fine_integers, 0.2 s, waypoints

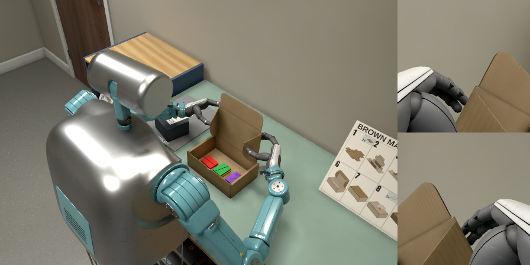R 512 -105 184, 6 99 -14, 96 -2 28, 60, tips 14 9 124, 21 86 126, 4 81 126. L 514 99 184, 4 -99 -13, -96 0 -28, 59, tips 14 -8 124, 21 -82 125, 5 -81 125. Base. Camera -326 -693 1146, 51 54 -67, 73 -69 0
51178,-10457,18421,-12035,-15050,-13783,5981,1418,877,12447,2145,8570,12580,388,8145,12556,51407,9929,18437,11823,-15122,13657,5905,1397,-786,12423,2103,-8241,12549,459,-8142,12533,0,0,0

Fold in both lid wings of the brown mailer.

51114,-9744,18147,-12457,-13927,-12656,5280,1518,1277,12447,2145,8270,12580,388,7645,12556,51366,9219,18152,12390,-14003,12521,5037,1497,-1286,12423,2104,-7741,12549,459,-7642,12533,-15,-1,2
